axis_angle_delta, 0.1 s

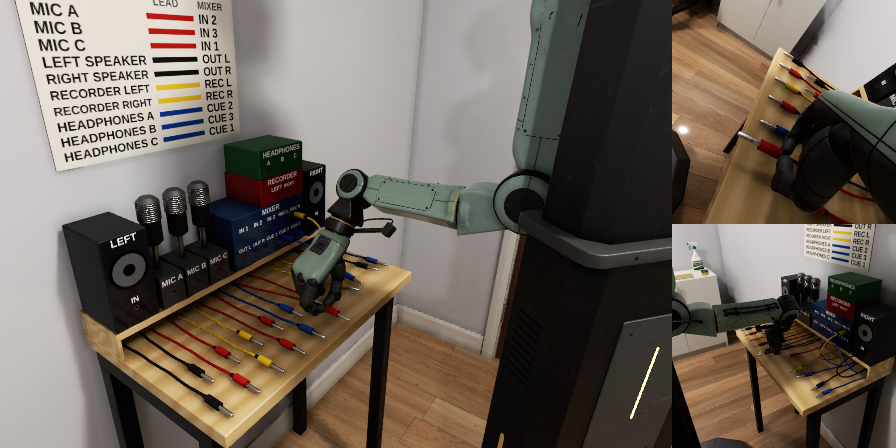R 267 284 23, 2 -4 -100, -48 88 -4, 0, tips 22 45 128, 25 65 130, 8 52 79, -14 49 71. Base. Camera -464 469 539, 88 -25 -39, -27 -96 2

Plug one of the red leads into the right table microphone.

position: -1.0 0.3 1.5; rotation: -0.18 -0.01 -0.98 14.0; thumb: 0.1 0.8 -0.4; index: 0.1 -0.8 -0.4; middle: 0.0 0.1 -0.1; ring: 0.0 0.1 -0.2
base: 0.0 0.0 0.0
